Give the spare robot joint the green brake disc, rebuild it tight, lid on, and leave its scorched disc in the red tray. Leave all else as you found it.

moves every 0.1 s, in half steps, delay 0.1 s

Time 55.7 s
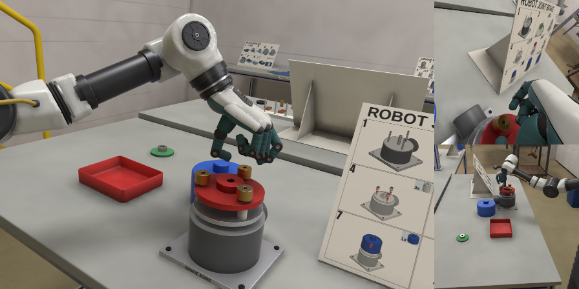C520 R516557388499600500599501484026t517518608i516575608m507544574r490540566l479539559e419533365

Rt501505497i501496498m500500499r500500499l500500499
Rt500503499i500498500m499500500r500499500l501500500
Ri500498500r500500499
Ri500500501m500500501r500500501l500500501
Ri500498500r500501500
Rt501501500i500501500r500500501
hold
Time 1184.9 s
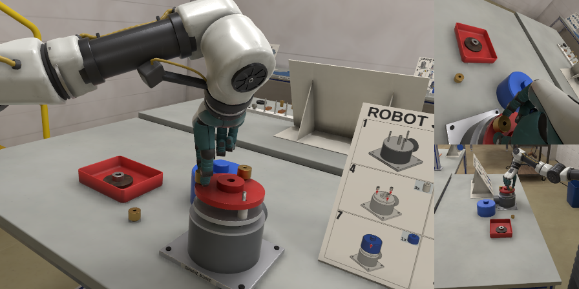C520 R497558379500600499485501599013t515527624i515565625m506544574r490540566l479539559e427517349

hold
Ri501494499
Rt500506499i501489498m500500498r500500498l500500498
Rt501511497i502485496m500500497r500500497l501500497
Ri502487496m500500497
Rt501513496i502486496m500500497r500500497l501501497
Rm500500497r500500497
Rm500500497l500500498
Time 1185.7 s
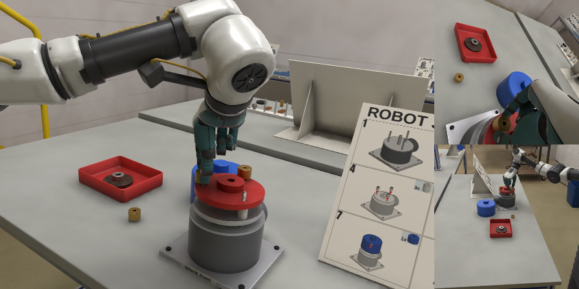C520 R497558380500600499485501599010t515529624i515563625m506544570r490540562l479540556e427517349

R494496497500512500500t501513497m500500497r500500497l500500498
R494496497500530500500i503485496m500500497l500500498
R494496497500540498500m500500497r500501497l500501498
R494496499502542498500i502485495m500500497l500501498
R494496499502546500500t502509498i501488496m500500497
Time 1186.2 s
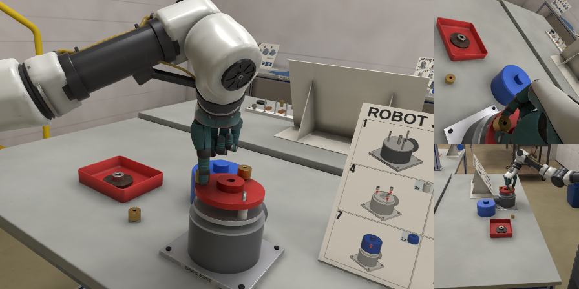C520 R497558379500600499505501600009t514530624i516563626m507544565r491541558l479540553e425524340

R496498498500560500500t503506498i500491497m500501498r499501499l500501499
R496498498500576500500t503505499i501493498
R496496498500586500500i501492498m500500501r499501500
R496496498502590500500t503510498i502488497r500501500
R498496498502578498500t502512497i502484495
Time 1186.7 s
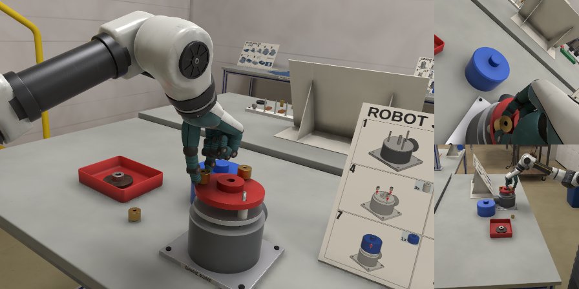C520 R497558380499600499559501581010t515530624i515564626m507545563r490542557l478542551e419530321

R498496498502548498500m500500499r500501499
Rt502510497i502485495m500501499
Rt501507498i502488497
Rt501506498i501490497
R496496498
Rt500503499i500496499
Rt500499500i500501500
Rt500497500i500503500
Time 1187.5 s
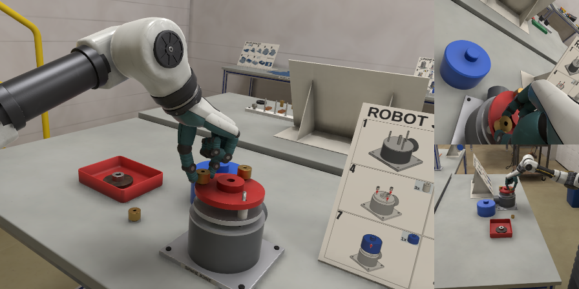C520 R498558380500600500580500561010t515530624i515564626m507545563r490543556l478542551e417532318

Rt500495500i500504500
Rt500495501i500505500m500498503r500499502l500499501
Rm500499504r500498506l500498505
Rm500500506r500499505l500499504
Rm500500506r500499503l500499503
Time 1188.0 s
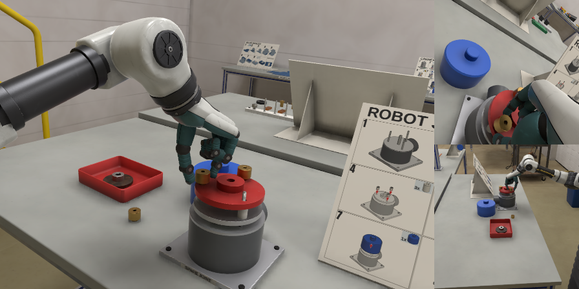C520 R498558379500600500580500560018t515524624i515570626m507544565r490541559l478541553e417532317

Rm499500506r500500502l500500502
R498496500500498500500i500499500m500499504r500500502
R496498500498472500500m500500502r500500502
R496498500498440500500m500500502r500500502l501500502
R498496500500418500500r500500502
